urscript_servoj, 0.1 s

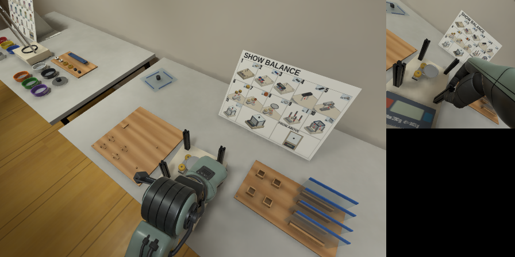R joints -30 -6 121 -7 -78 13, 473 218 134, 0 3 -100, 96 28 1, 0, tips 19 42 148, 22 68 150, 8 54 76, -13 52 68. Torso joints 692. Base. Camera 347 68 661, 34 50 -79, 80 -60 -3
servoj([-0.5160, -0.1000, 2.1135, -0.1220, -1.3677, 0.2228])
rq_move(255)
set_thumb([0.019, 0.042, 0.148])
set_index([0.022, 0.068, 0.150])
set_middle([0.008, 0.054, 0.076])
set_ring([-0.013, 0.052, 0.068])
set_torso([0.692])
set_base([0.000, 0.000, 0.0000])

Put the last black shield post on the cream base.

servoj([-0.5157, -0.1000, 2.1112, -0.1223, -1.3675, 0.2232])
rq_move(252)
set_thumb([0.019, 0.041, 0.148])
set_index([0.022, 0.070, 0.150])
set_base([0.000, 0.000, -0.0002])
